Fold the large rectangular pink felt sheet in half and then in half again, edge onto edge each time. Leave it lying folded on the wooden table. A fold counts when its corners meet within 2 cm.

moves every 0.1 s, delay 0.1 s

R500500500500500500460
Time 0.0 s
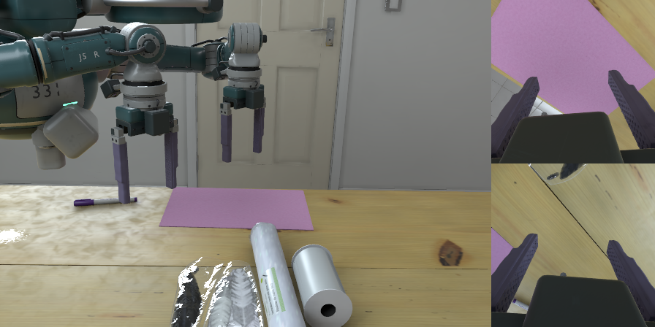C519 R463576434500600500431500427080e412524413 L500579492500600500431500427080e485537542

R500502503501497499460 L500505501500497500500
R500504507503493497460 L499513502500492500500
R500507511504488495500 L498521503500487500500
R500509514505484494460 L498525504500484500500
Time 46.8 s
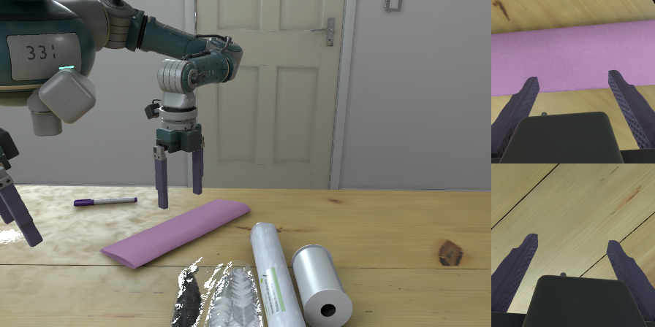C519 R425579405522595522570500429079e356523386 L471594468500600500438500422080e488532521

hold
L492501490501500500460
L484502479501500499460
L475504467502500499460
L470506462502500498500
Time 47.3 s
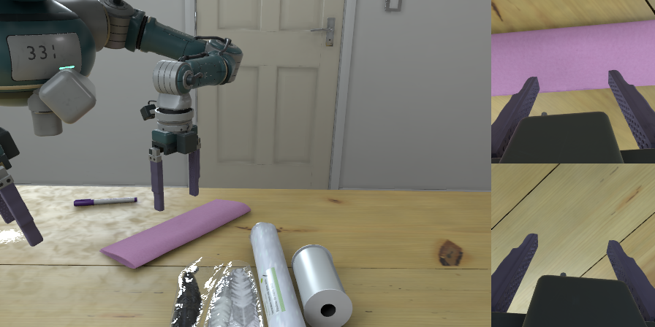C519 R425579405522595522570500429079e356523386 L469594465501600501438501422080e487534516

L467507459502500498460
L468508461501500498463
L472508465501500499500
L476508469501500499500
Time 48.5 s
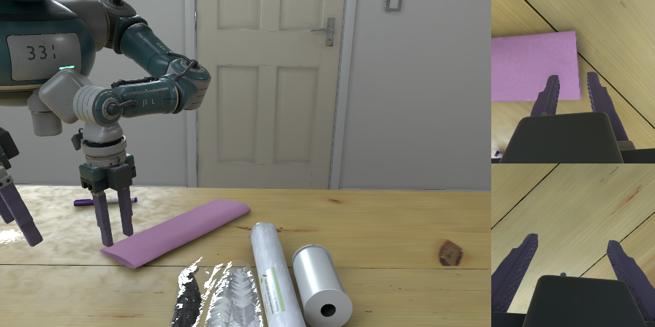C519 R425579405522595522570500429079e356523386 L448600439505600506437508422031e473540483

L501499500
hold
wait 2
L500509501
L500518502
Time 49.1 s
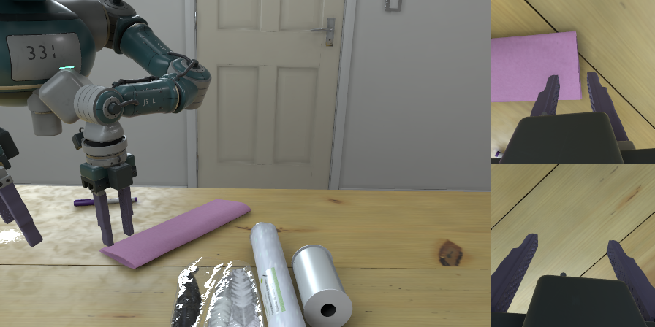C519 R425579405522595522570500429079e356523386 L448600439505600506438508422031e473540484

L500522502e497507502
L500520501e497505501
L500516500
L500512500
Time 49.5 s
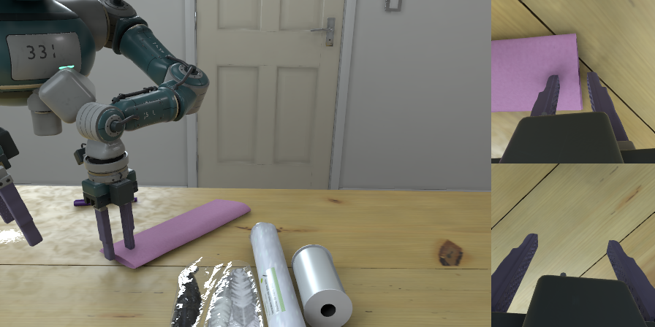C519 R425579405522595522570500429079e356522386 L448607439505600506438508422031e472542484

L500507500
hold
hold
L499502500500500500483
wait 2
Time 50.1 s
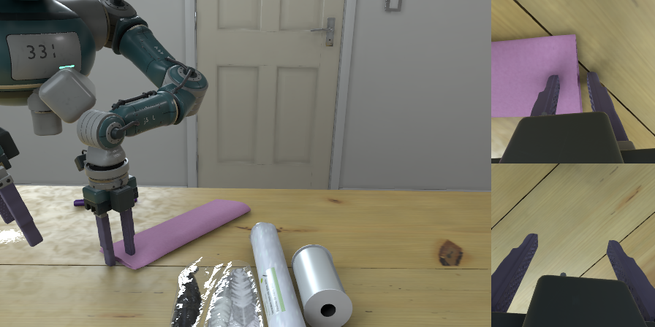C519 R425579405522595522570500429079e356522386 L448610439505600506437508422031e471543484

hold
hold
hold
L500502501500500500497
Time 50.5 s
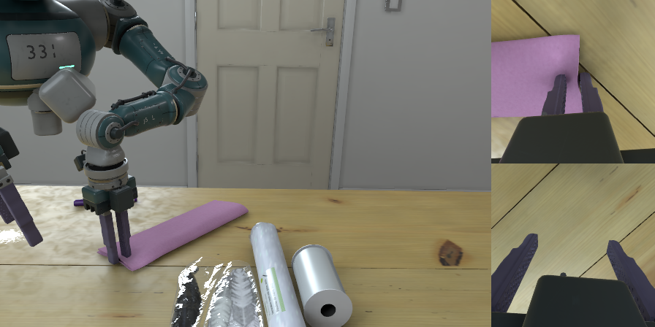C519 R425579405522595522570500429079e356522386 L448609439505600506437508422015e471543484

hold
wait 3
L500500500
hold
hold
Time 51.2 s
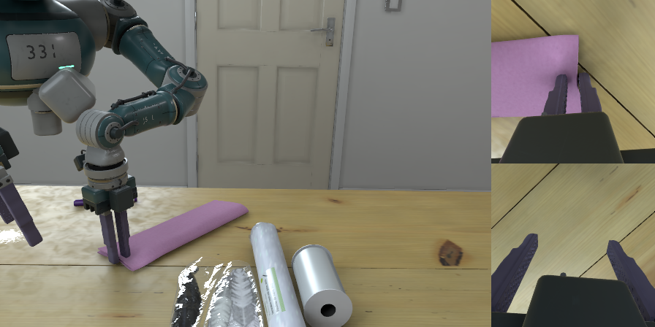C519 R425579405522595522570500429079e356522386 L448609439505600506437507422013e471543484

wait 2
L500501502496500504497
L501502503491500507496
L501501503488500510508
L500501502488500510497
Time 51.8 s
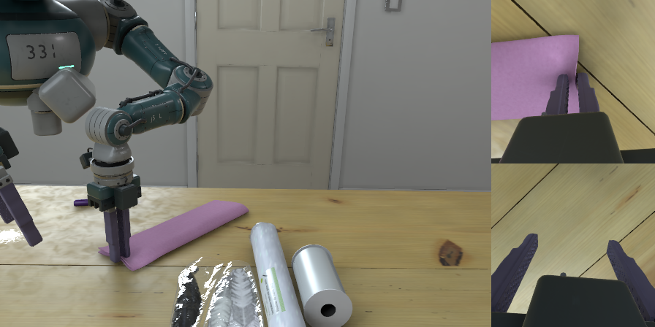C519 R425578405522595522570500429079e356522386 L448609439501600501437501422010e473544488

L500501502488499510500
L500501502489500509500
L500502502492500507500
hold
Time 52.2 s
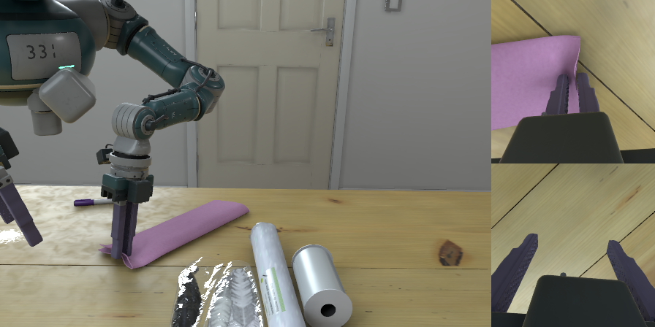C519 R425579405522595522570500429079e356522386 L449609439487598483439479424008e478545499

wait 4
L499502500
hold
L499501500
hold
L499500500
L499499500
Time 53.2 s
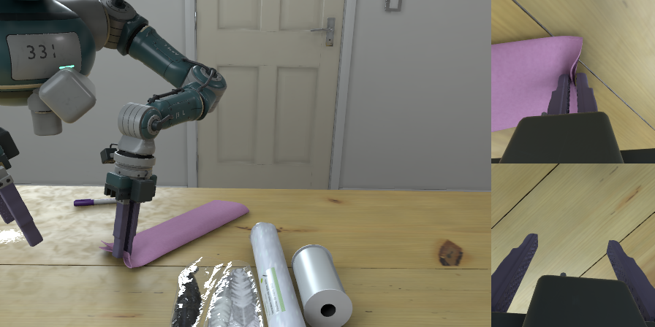C519 R425579405522595522570500429079e356522386 L449608440486597482439477424007e479546502

hold
hold
hold
L502493502501500500497
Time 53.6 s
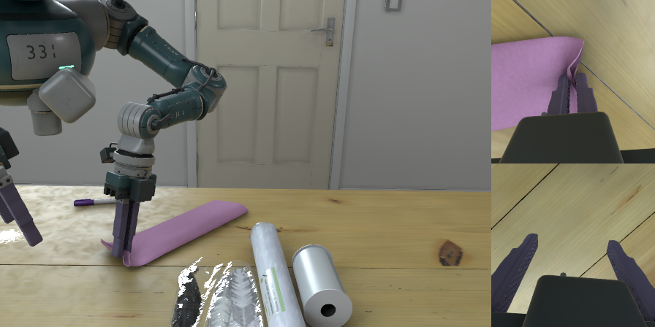C519 R425579405522595522570500429079e356522386 L448608440485597482439477424007e479546502

L504484505501500499500
L507473509
L510467512501499499500
L512462515
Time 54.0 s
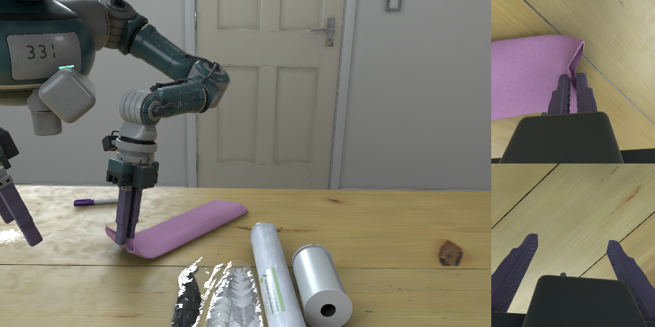C519 R425579405522595522570500429079e356522386 L450601442486597482439478424004e481543503

L513461516
L514460518499500502500
L514462519497500503497
L517465522495500504500
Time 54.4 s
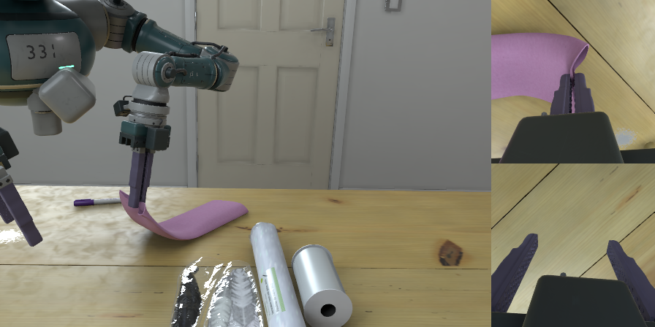C519 R425579405522595522570500429079e356522386 L454588447486597482440477424003e486536508

L519469524494501505500e507480544
L522475527493500506504
L523479529492500507500
L525483532492500507500
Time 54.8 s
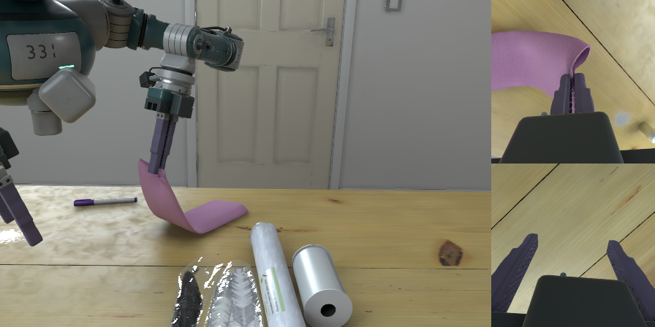C519 R425578405522595522570500429079e356522386 L463574458479594473442466426003e488529524

L525487532491500508500
L526493533491500508500
L526500533491500508500
L525507532491500507500
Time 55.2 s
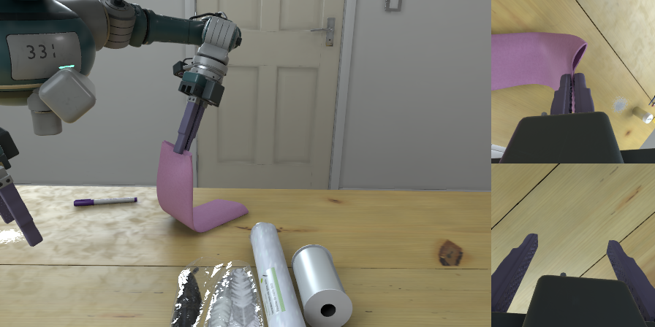C519 R425579405522595522570500429079e356522386 L472570470470587462446452431003e483522546

L524512530491500507500
L522516527492500506500
L519517523493500505500
L515516519495501503500
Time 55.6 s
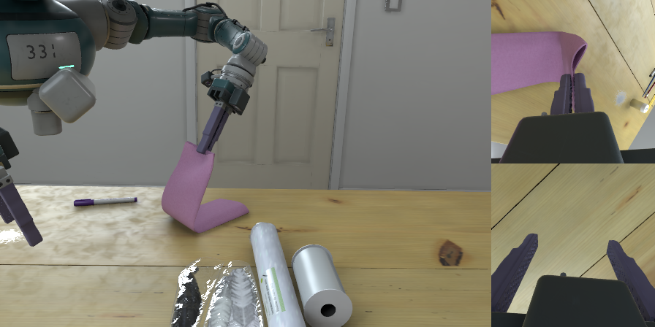C519 R425579405522595522570500429079e356522386 L481575481462579452451439437003e476516556

L511514514496501502500
L506509508
L502504503499500501500
hold
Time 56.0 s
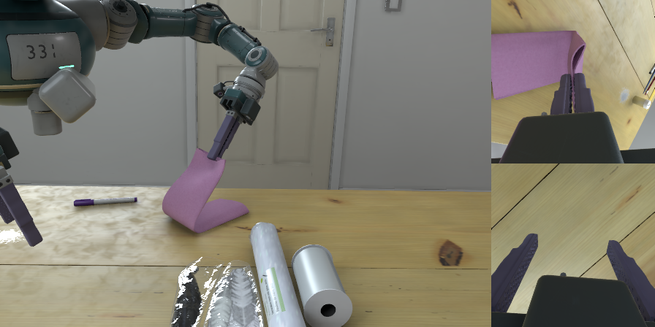C519 R425579405522595522570500429079e356522386 L485579486460576449453435441003e475516557

L500500500
hold
L502506503
L506515508499501501500
L510524513498502502500
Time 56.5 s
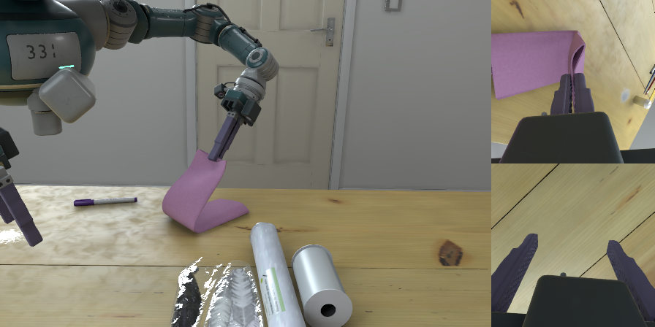C519 R425579405522595522570500429079e356522386 L486581487459576449453435441003e476517557

L512529516498503502500
L512530516498502501500
L511527514499502501500
L509523512499502501500
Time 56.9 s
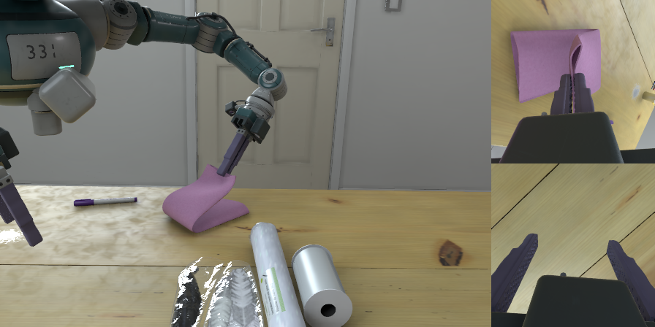C519 R425579405522595522570500429079e356522386 L490591493456573448453431444003e477521554

L508518510
L506513507
hold
hold
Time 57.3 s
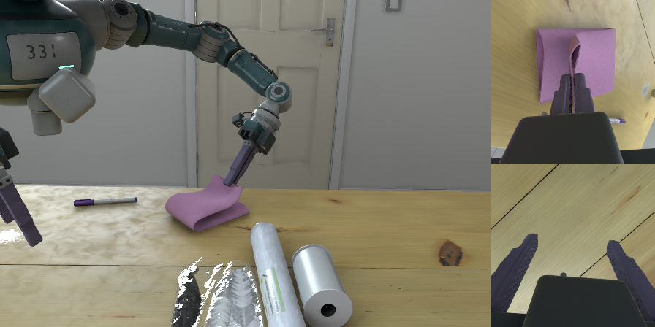C519 R425579405522595522570500429079e356522386 L493598496454572448453431446003e479526551

hold
L502505502498501501500
L504510503497502502500
L505513503497502503500
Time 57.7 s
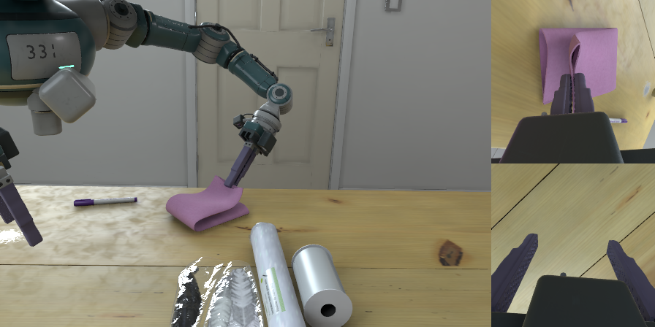C519 R425579405522595522570500429079e356522386 L493598496454572448453430446003e479527551

L505512503498502503500
L504511503498502502500
L504509502498502502500
L502506501
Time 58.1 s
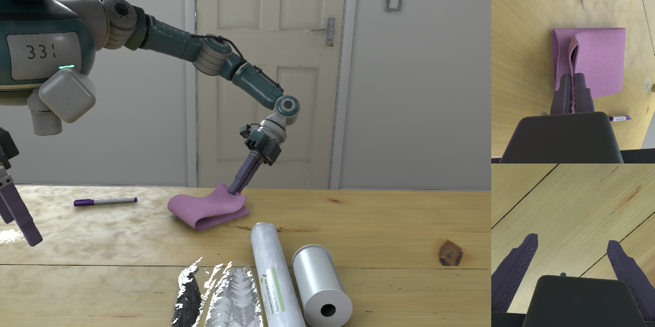C519 R425579405522595522570500429079e356522386 L495603498450568446454427450003e480533545

hold
hold
hold
L500500500500500500513
hold
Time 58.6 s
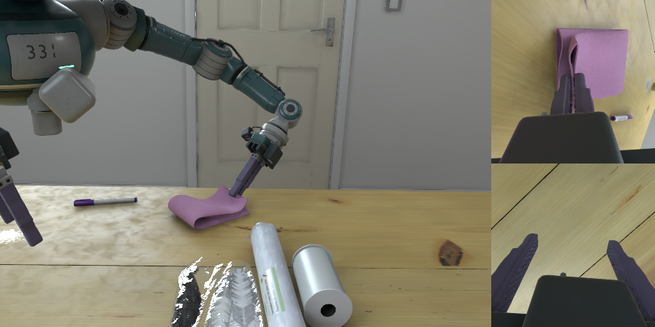C519 R425579405522595522570500429079e356522386 L496604498448567446454426451003e481535543

hold
hold
hold
hold
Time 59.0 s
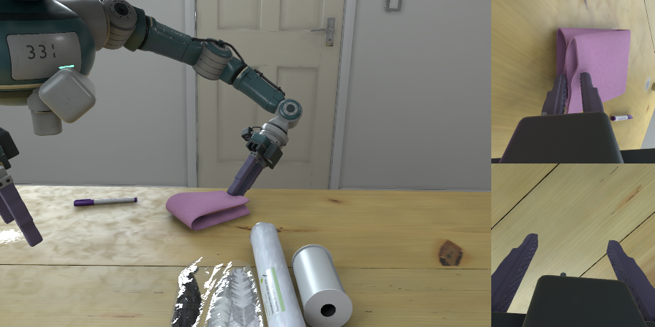C519 R425579405522595522570500429079e356522386 L496604498448567446454426451016e481535543

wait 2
L503499503
L509498509
L515491514501500499500
L517482516503500497500
L515474514505500495500
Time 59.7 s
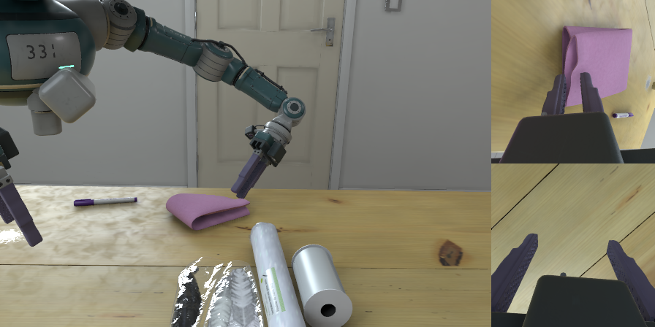C519 R425579405522595522570500429079e356522386 L498604500448567446454426451016e481536541

L510472510507500493500
L505474505507500493500
L502478503506500493500
L501485501504500495500
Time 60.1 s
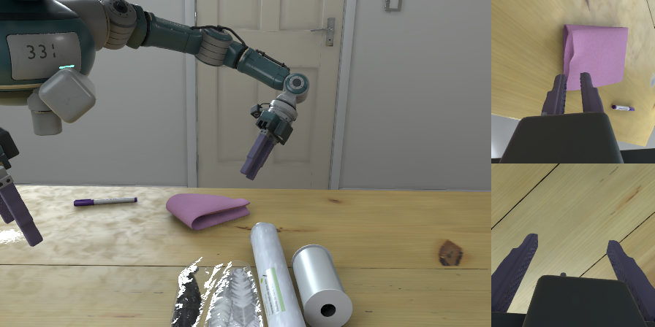C519 R425579405522595522570500429079e356522386 L503593505455575452448434445016e481527548

hold
hold
hold
L493501491503501497494
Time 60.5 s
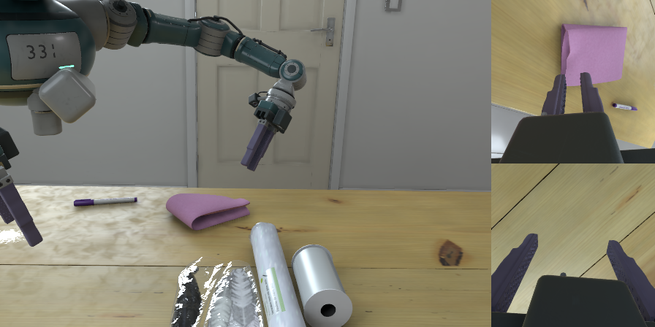C519 R425579405522595522570500429079e356522386 L503589505458579455445439443016e479523551

L486503482507502493500
L477504473510503489500
L474505469511503487500
L471505466511504486496
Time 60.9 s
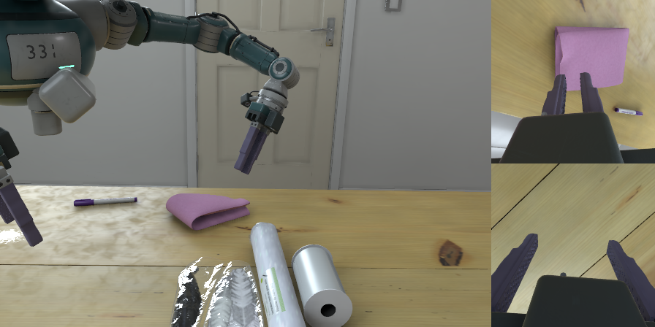C519 R425579405522595522570500429079e356522386 L499590499464585463440448440012e478521553

L471505465512505486500
L471505465512505486497e513511478
L471505464513504486500
L472505465513504486500
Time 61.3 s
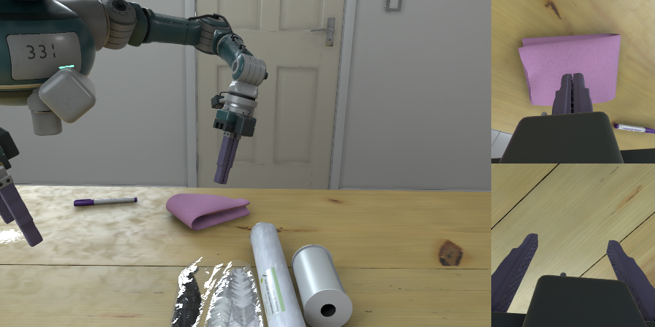C519 R425579405522595522570500429079e356522386 L487593486479596479428471437000e480523550

L473506466513503486500
L478512472510503489500
L484519479508502492500
L491527489
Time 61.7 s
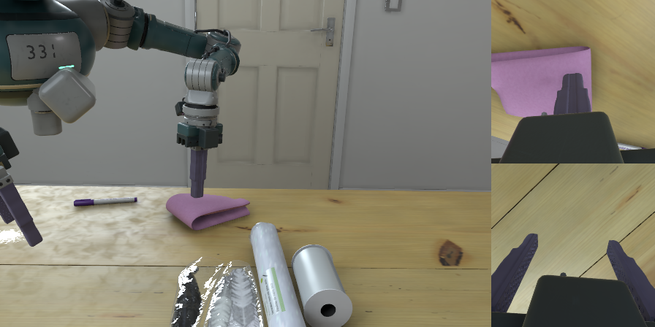C519 R425579405522595521570500429079e356522386 L477595474496600496422495438000e486531531

L496530496
L499527500500500500500
L500521501
L500512500
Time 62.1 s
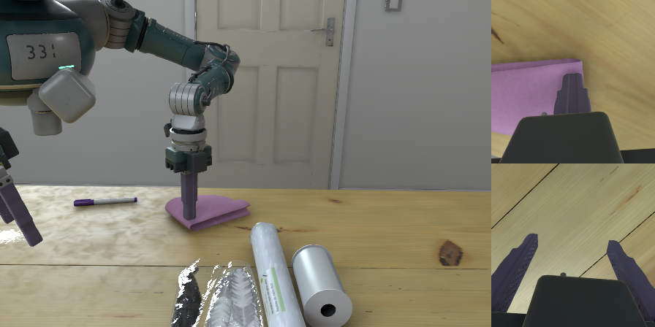C519 R425579405522595522570500429079e356522386 L475606471500600500421500439000e485537525

hold
hold
L500501501
L500491501
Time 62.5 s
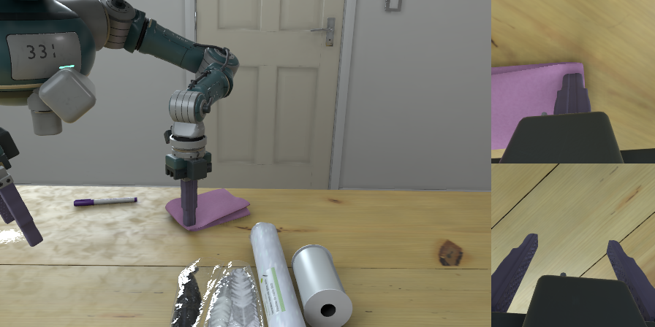C519 R425579405522595522570500429079e356522386 L475608471500600500421500439000e485538525

L500479501
L500472500
L501473500
L501483500
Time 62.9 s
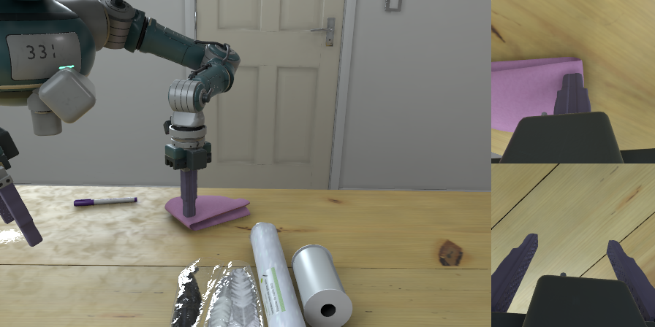C519 R425579405522595522570500429079e356522386 L475602471500600500421500439000e486536525

hold
hold
hold
L510499507
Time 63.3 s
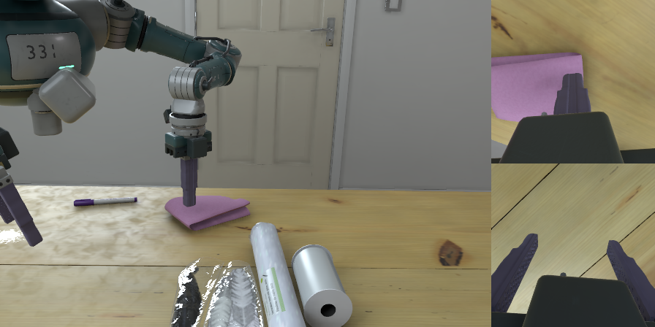C519 R425579405522595522570500429079e356522386 L475597471500600500421500439000e487534525

L522498515
L535496523
L540496527
L544496530
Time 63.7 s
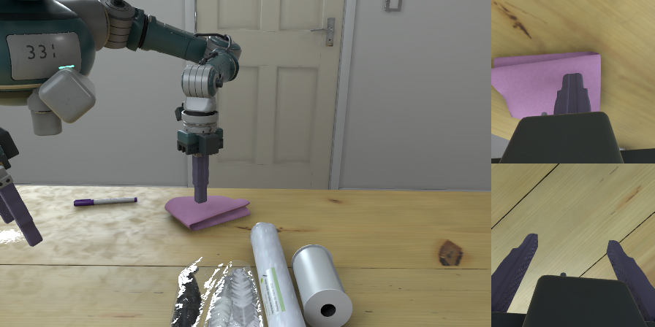C519 R425579405522595522570500429079e356522386 L482597476499600500421500439000e486532531

L543498529
L535506524
L524516516
L511525508
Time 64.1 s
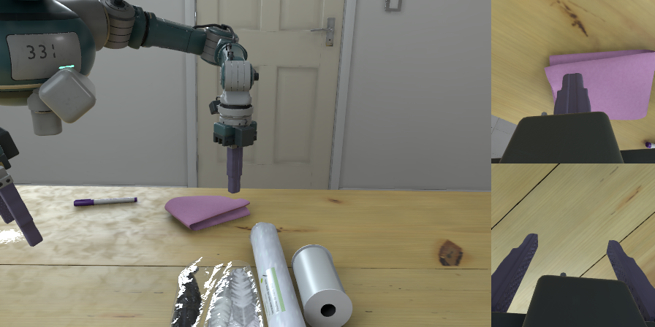C519 R425579405522595522570500429079e356522386 L498596486499600500421499439000e485527540

L503528503
L500525500
L500519500
L500511500
